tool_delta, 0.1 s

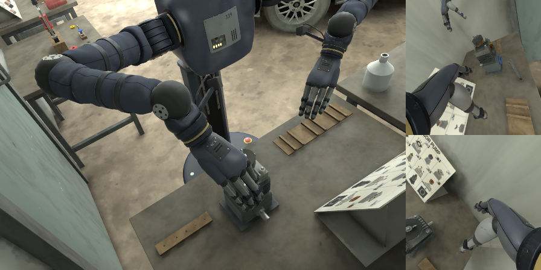R -23 540 346, 0 100 0, 78 0 -62, 96, tips 15 -12 123, 21 106 124, 4 107 126, -13 106 121, -28 104 102. L 215 647 667, -14 98 -13, 50 18 85, 96, tips 15 14 122, 21 -109 123, 4 -109 124, -13 -109 121, -28 -107 100. Base. Camera 894, -12 74 66, 99 16 0

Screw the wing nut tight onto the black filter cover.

done
